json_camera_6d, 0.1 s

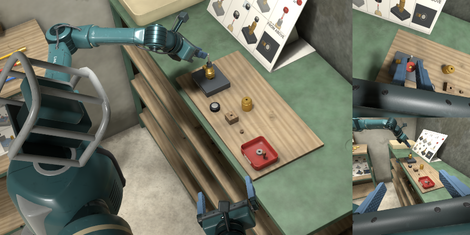R 116 173 1394, -2 -60 80, 91 -35 -24, 110. L 76 -205 1857, 65 14 75, 56 57 -59, 19. Base. Camera 2277, -11 -66 -75
{"right": {"position": [0.116, 0.173, 1.394], "rotation": [-0.422, -0.719, -0.551, 0.906, -0.347, -0.241], "gripper": 0.110}, "left": {"position": [0.076, -0.205, 1.857], "rotation": [0.509, -0.808, -0.297, 0.564, 0.573, -0.595], "gripper": 0.019}, "base": [0.000, 0.000, 0.000]}

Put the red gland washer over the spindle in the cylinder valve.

{"right": {"position": [0.115, 0.173, 1.394], "rotation": [-0.422, -0.720, -0.551, 0.906, -0.347, -0.241], "gripper": 0.110}, "left": {"position": [0.083, -0.207, 1.860], "rotation": [0.509, -0.808, -0.297, 0.564, 0.573, -0.595], "gripper": 0.011}, "base": [0.000, 0.000, 0.000]}
